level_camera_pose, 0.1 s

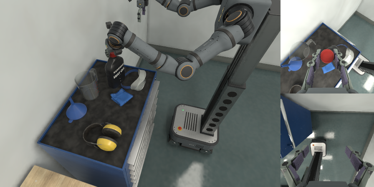R 9 648 1278, 0 100 0, 29 0 96, 106. L -142 548 720, -24 82 52, 90 0 43, 37. Camera 1789, 0 77 64, 100 0 0
R502662570500600500529500596106 L465637430476582552590500543037

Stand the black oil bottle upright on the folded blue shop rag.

L468638414482582554595500532001
